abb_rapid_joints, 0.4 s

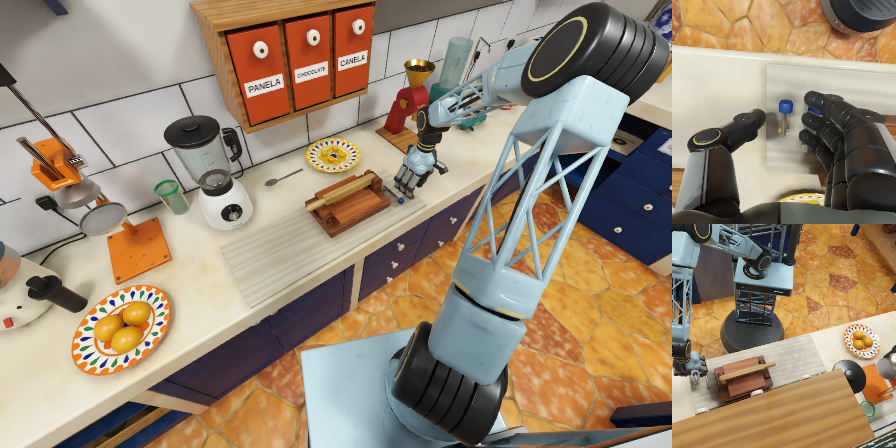R joints 42 42 29 99 -26 47 -115, 702 -250 70, 0 1 -100, -41 91 1, 48, tips 0 -36 176, 30 34 178, 0 35 178, -30 34 178. Torso joints 550. Camera 15 188 795, 61 -12 -78, -20 -98 0
MoveAbsJ [42.4,41.9,29.3,98.6,-26.2,46.7,-115.2], vmax, fine, tool0;
g_MoveTo 47.7;
Set_thumb [0.0,-36.4,175.8];
Set_index [30.3,34.4,178.1];
Set_middle [0.0,34.6,177.9];
Set_ring [-30.3,34.2,177.7];
Set_torso [549.7];

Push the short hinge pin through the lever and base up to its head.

MoveAbsJ [42.1,42.2,28.9,99.0,-26.7,45.7,-114.7], vmax, fine, tool0;
g_MoveTo 48.2;
Set_thumb [0.0,-37.0,175.9];
Set_index [30.3,34.1,178.1];
Set_middle [0.0,34.7,177.8];
Set_ring [-30.3,34.3,177.7];
